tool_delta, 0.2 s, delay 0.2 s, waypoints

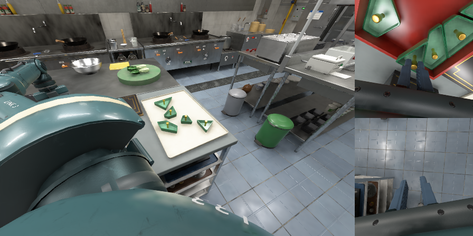R 479 286 41, 32 91 27, 64 0 -77, 25. L -529 384 462, 17 97 -16, 69 0 73, 12. Base. Head 50 42. Camera 1305, 0 67 74, 100 0 0

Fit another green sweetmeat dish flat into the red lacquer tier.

R500500500500500500500 L505501523501501501488 B500500500 E499500
